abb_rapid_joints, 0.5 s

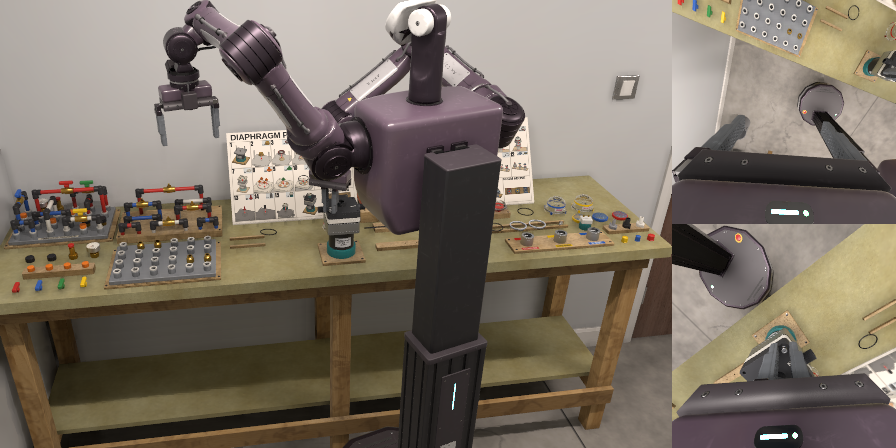R joints 117 -9 -126 97 -47 22 -119, 401 74 184, 0 0 -100, 71 70 0, 15. L joints 17 146 -11 107 -84 54 96, 314 467 497, 0 0 -100, 0 -100 0, 110. Torso joints 860. Base. Camera -1135 756 1064, 80 -36 -49, -41 -91 0
T_ROB_R: MoveAbsJ [117.2,-9.1,-126.0,96.5,-47.3,22.4,-119.2], vmax, fine, tool0;
T_ROB_R: g_MoveTo 14.9;
T_ROB_L: MoveAbsJ [16.8,146.0,-11.0,107.3,-83.7,54.3,96.0], vmax, fine, tool0;
T_ROB_L: g_MoveTo 110.0;
Set_torso [860.4];
Set_base [0.0,0.0,0.0];

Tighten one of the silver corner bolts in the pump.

T_ROB_R: MoveAbsJ [119.2,-10.4,-128.1,97.2,-43.8,23.5,-141.0], vmax, fine, tool0;
T_ROB_R: g_MoveTo 0.0;
T_ROB_L: MoveAbsJ [16.8,146.0,-11.0,107.4,-83.7,54.2,96.1], vmax, fine, tool0;
Set_base [-0.1,0.0,0.0];
